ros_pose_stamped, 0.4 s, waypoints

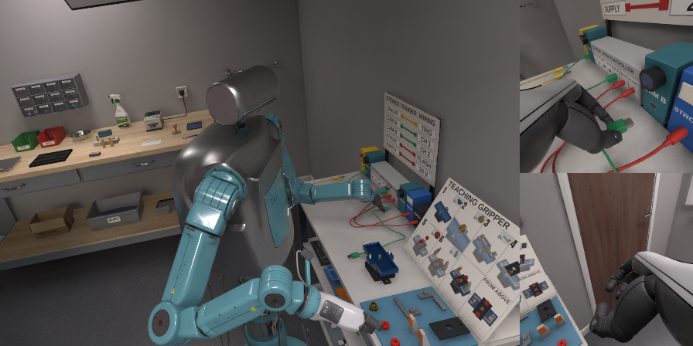R 399 -360 262, 39 60 -70, 84 -54 0, 12, tips 17 28 106, 18 66 108, 6 43 74. L 433 385 57, 47 15 -87, 31 -95 0, 5, tips 17 -33 124, 16 -59 126, 7 -46 62. Base. Camera 425 -960 933, -30 84 -45, 95 28 -13
right_pose: {position: {x: 0.3992, y: -0.3604, z: 0.2622}, orientation: {x: -0.809, y: -0.441, z: -0.342, w: 0.184}}
right_gripper: {position: 0.0115}
right_thumb: {thumb_x: 0.0169, thumb_y: 0.0281, thumb_z: 0.1060}
right_index: {index_x: 0.0176, index_y: 0.0657, index_z: 0.1080}
right_middle: {middle_x: 0.0065, middle_y: 0.0435, middle_z: 0.0743}
left_pose: {position: {x: 0.4333, y: 0.3849, z: 0.0567}, orientation: {x: -0.954, y: -0.153, z: -0.255, w: 0.040}}
left_gripper: {position: 0.0046}
left_thumb: {thumb_x: 0.0165, thumb_y: -0.0327, thumb_z: 0.1242}
left_index: {index_x: 0.0156, index_y: -0.0591, index_z: 0.1256}
left_middle: {middle_x: 0.0068, middle_y: -0.0455, middle_z: 0.0624}
base: {forward: 0.0000, left: 0.0000, turn_left: 0.000}

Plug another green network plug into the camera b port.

right_pose: {position: {x: 0.3992, y: -0.3605, z: 0.2624}, orientation: {x: -0.809, y: -0.441, z: -0.343, w: 0.184}}
right_gripper: {position: 0.0116}
right_thumb: {thumb_x: 0.0166, thumb_y: 0.0273, thumb_z: 0.1060}
right_index: {index_x: 0.0176, index_y: 0.0656, index_z: 0.1080}
right_middle: {middle_x: 0.0065, middle_y: 0.0436, middle_z: 0.0738}
left_pose: {position: {x: 0.4560, y: 0.4027, z: 0.0493}, orientation: {x: -0.940, y: -0.225, z: -0.248, w: 0.060}}
left_gripper: {position: 0.0000}
left_thumb: {thumb_x: 0.0174, thumb_y: -0.0469, thumb_z: 0.1195}
left_index: {index_x: 0.0176, index_y: -0.0444, index_z: 0.1207}
left_middle: {middle_x: 0.0068, middle_y: -0.0456, middle_z: 0.0625}
base: {forward: 0.0001, left: 0.0000, turn_left: 0.000}
